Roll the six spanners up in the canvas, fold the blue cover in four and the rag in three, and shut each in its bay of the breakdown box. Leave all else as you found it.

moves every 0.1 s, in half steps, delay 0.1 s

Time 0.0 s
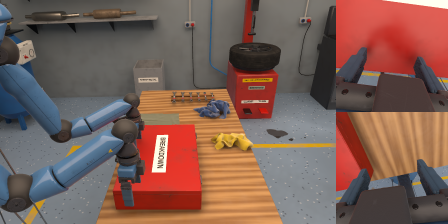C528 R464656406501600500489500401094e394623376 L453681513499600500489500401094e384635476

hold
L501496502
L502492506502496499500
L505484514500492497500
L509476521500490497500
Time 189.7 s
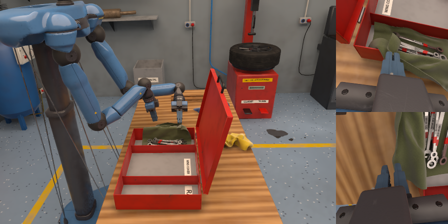C528 R473683581521597508498509400012e405655530 L509686569497562422400499503002e431649622

R482472454502500496515
R484484447
R485492445500500500530
R485496445
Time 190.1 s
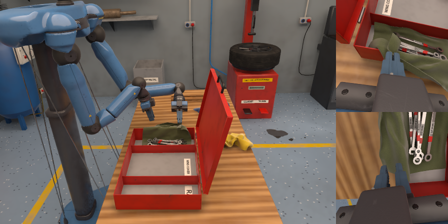C528 R470678571523597510498511401024e399657524 L509686569497562422400499503002e431649622

R485498445497502502526
R488500446495500504500
R489500447495500504516
R492500451495500504500
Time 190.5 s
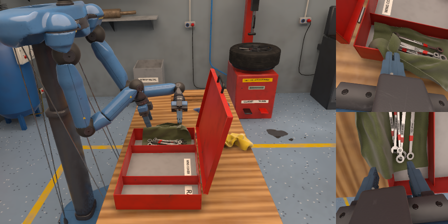C528 R467677557521597508498509400071e392657519 L509686569497562422400499503002e431649622

R495500458495500504516
R495502468495500504500
R494502476
R497500490498500501500
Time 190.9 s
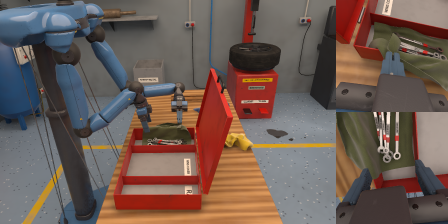C528 R466678549519598506498506400087e390657518 L509686569497562422400499503002e431649622

hold
hold
hold
hold
hold
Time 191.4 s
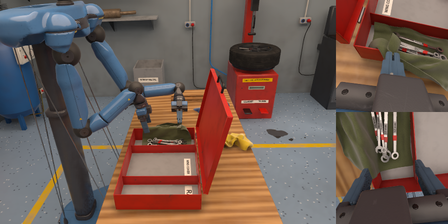C528 R465678549519598505498506400087e390657518 L509686569497562422400499503002e431649622

R502498499
hold
hold
R508504497500502503496 L500500500500500500514
R516506495 L501500502500500500510
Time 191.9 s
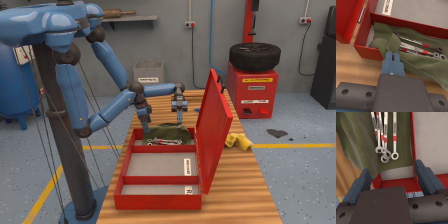C528 R466678549518598505497506400087e391657518 L509686569497562422400499503002e431649622

R522508496498504504495 L501502507497500500500
R526512495498504504500 L499506516494500499500
R529516492499504506500 L500506523
R534518491499506506495 L501500527503500500500
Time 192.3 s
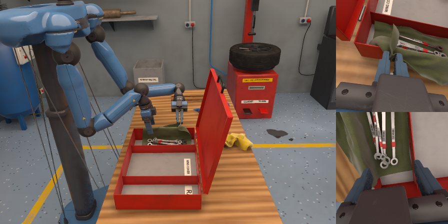C528 R471680547515599504495505400082e395657520 L509687572497560420400499503012e431649623

R534518491499506506500 L501490530516500501500
R532520493499506506495 L500484536526500500500
R529522492499506506500 L499482534527500499500
R528526493499506506495 L500484533527500499505
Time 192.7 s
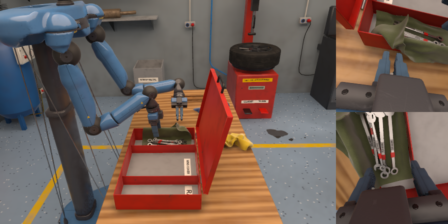C528 R479685546510599503490504401072e402656522 L509685579497570429400499503012e431649624

R526530495499506506500 L502484532527500499500
R526532495499506506495 L503484533527500499510
R522532496499506506500 L502486532527500499500
R515534496498506504495 L501488530527502499505
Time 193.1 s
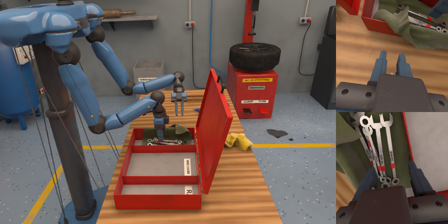C528 R485692544505600502485503401062e407655523 L509681587498584445400499502022e432648624

R509530498498504504500 L500488526523502500500
R504528499498504504495 L500488523519500498505
R500522500500504503500 L501490517514500499500
R498516501500502503495 L500492513511500501500
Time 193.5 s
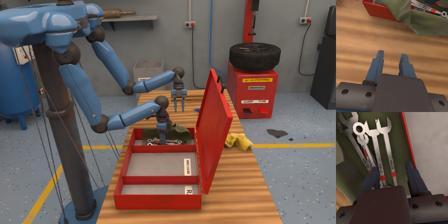C528 R487699544502600500481501402052e410655523 L510679592499592460400500503032e434648623

L501494507
R500502500500500500495 L500498503502500499500
L500500500
R499500498500500500495
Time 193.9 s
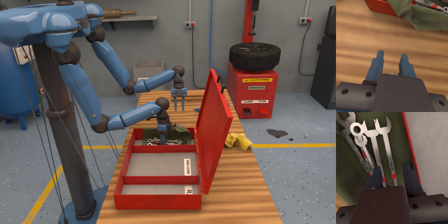C528 R487700544501600500481500402042e410655524 L510678594499593463400500502032e435647622

hold
R500498500500500500495
hold
R500500500500500500495
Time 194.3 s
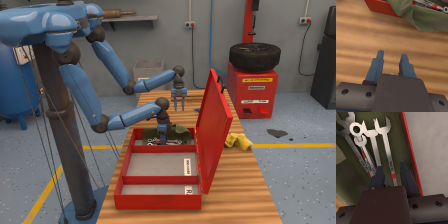C528 R487700544501600500481500402032e410655523 L510678593499593463400500503032e435647622

hold
R498500501500500500494
hold
hold
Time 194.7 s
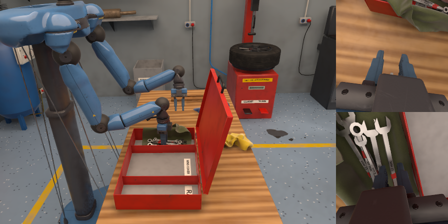C528 R486700544501600500481500402021e410655524 L510678593499593463400500503032e435647622

R500502500
R501506502
R500508503
R498510501
R498510501
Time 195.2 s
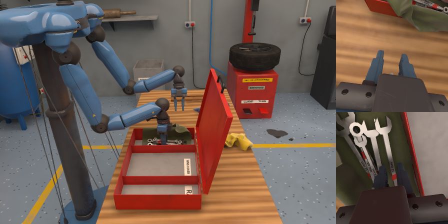C528 R487702545501600500481500402021e410655524 L510678593499593463400500503032e435647622

R500508503
R500508503
R500508500
hold
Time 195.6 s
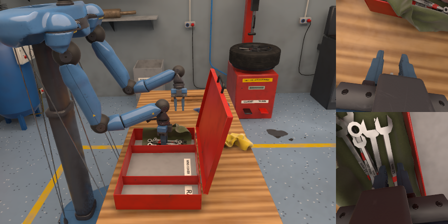C528 R487704545501600500481500402021e410655524 L510678593499593463400500503032e435647622

hold
hold
R499510498
R498518497
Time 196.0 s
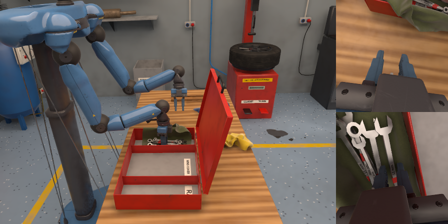C528 R486705545501600500481500402021e410655523 L510678593499593463400500503032e435647622

R497516500
R496516501500500500495
R497516500
hold
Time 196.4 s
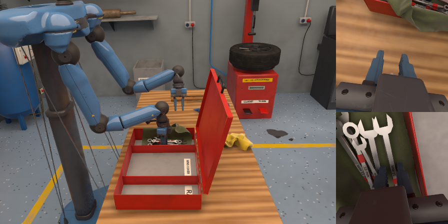C528 R486706545502600502481502402021e409655523 L509678594499593463400500503032e435647622

hold
R499518496496500501495
hold
R498516497496502501497
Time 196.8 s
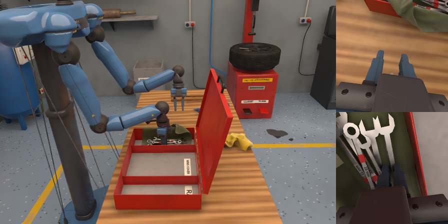C528 R486706545501600502481502402011e409655523 L509678594499593463400500503032e435647622

hold
R499514498497500500497
hold
hold
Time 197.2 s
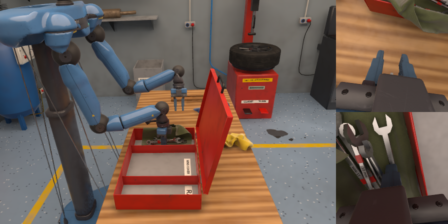C528 R486707545501600500481501402000e409655523 L510678594499593463400500503032e435647622

hold
hold
hold
hold
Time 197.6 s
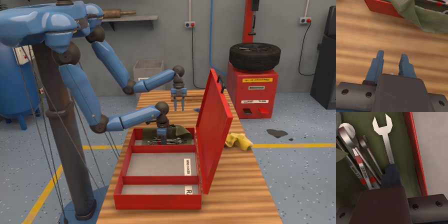C528 R486707545501600500481501402000e409655523 L510678594499593463400500503032e435647622

hold
hold
hold
hold
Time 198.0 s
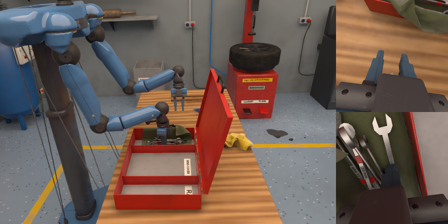C528 R486707545501600500481501402000e409655523 L510678594499593463400500503032e435647622

hold
hold
hold
hold
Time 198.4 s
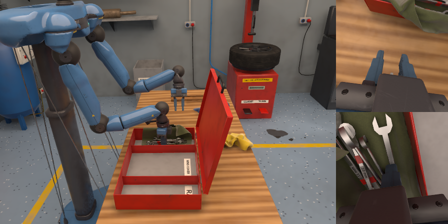C528 R486707545501600500481501402000e409655523 L510678594499593463400500503032e435647622

hold
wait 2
R497480500499498498500
R491450502500494497540
R477428503501492494540
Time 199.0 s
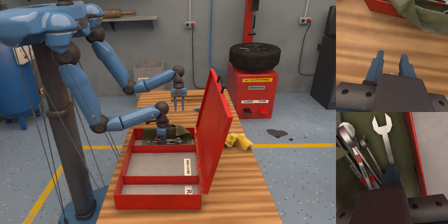C528 R485704545502600500482500402000e408655523 L510678594499593463400500503032e435647622

R461424502498492494540
R456440502499492496540
R458460502500494497540
R474482502499496498540
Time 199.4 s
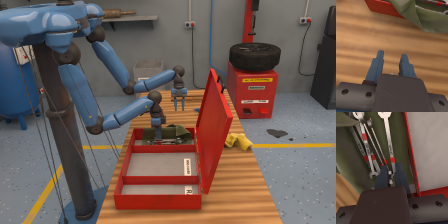C528 R479690545506600500488501401022e403656522 L510678594499593463400500503032e435647622

R493496501498498501540
R502500499498500501529
hold
hold
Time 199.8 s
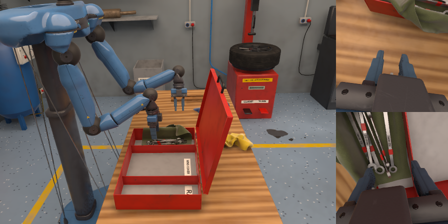C528 R475688545506600499489500401079e401656522 L510678593499593463400500503032e435647622

R506500501501502502495
R514502499
R523502497
R529502498501502502495
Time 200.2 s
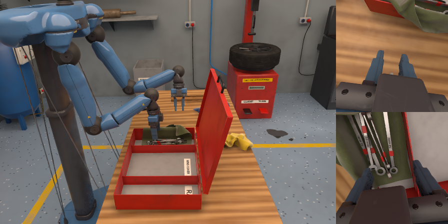C528 R477688545506600500488500401075e403656522 L510678593499593463400500503032e435647622

R533506497501504502500
R535510496500504503495
R533514497
R532516498501502502495
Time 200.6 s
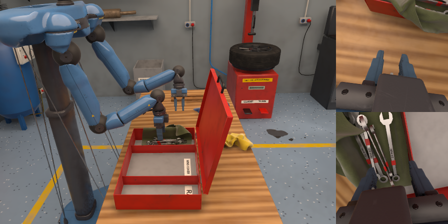C528 R484690545504600500486501401065e409655524 L510678593499593463400500503032e435647622

R526522498501504502500
R522526496501504502495
R515528496
R508528497498502501495
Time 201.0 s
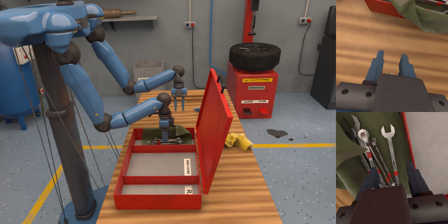C528 R490695544502600501484501401055e414654524 L510678594499593463400500503032e435647622

R503522498498502501500
R502514499500502500495
R500508500
R498502501500500500495
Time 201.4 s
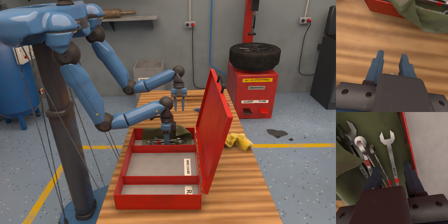C528 R492700544501600500482500402045e415653524 L510678594499593463400500503032e435647622

R500500500
R500500500500500500495
hold
R500498500500500500495
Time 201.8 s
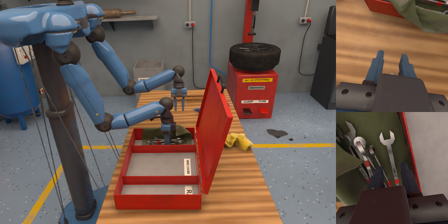C528 R492700544501600500482500402035e415653524 L510678593499593463400500503032e435647622

hold
R500500500500500500495
hold
R500502500500500500494
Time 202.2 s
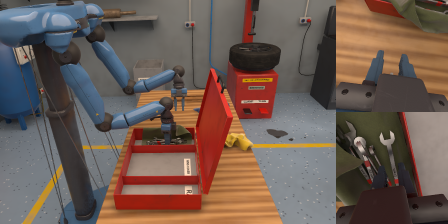C528 R492700544501600500482500402025e415653524 L510678593499593463400500503032e435647622

R499518498
R498534497
R498534497
R500524500
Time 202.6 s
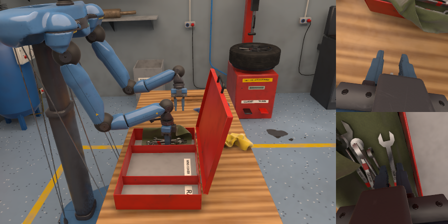C528 R492704543501600500482500402019e414654524 L510678594499593463400500503032e435647622

R500514503
R500508503
hold
hold
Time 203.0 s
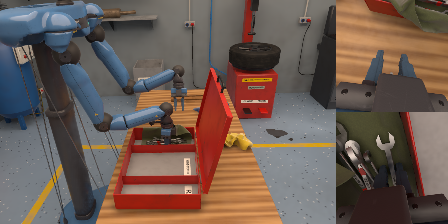C528 R492708543501600500482500402019e414654524 L510678593499593463400500503032e435647622

hold
R500500500500500500492
hold
hold
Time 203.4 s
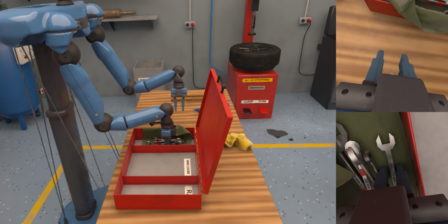C528 R492708543501600500482500402019e414654524 L510678593499593463400500503032e435647622

hold
R500500500500500500495
hold
R500500500500500500495
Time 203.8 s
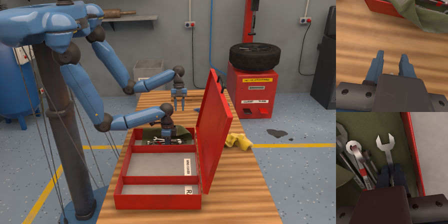C528 R492708543501600500482500402012e414654524 L510678593499593463400500503032e435647622

hold
hold
hold
hold
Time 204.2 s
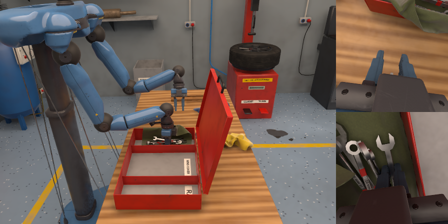C528 R492708543501600500482500402012e414654524 L510678593499593463400500503032e435647622

hold
R498490501
R500480503500496500500
R503470508500494500500
R507466512500496500500
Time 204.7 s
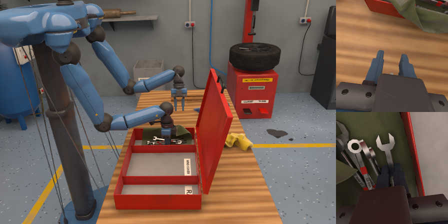C528 R492706544501600500484500401012e414654524 L510678593499593463400500503032e435647622

R506466521501494502500
R507470528500492500500
R513480536500494500500
R515492539500494500500
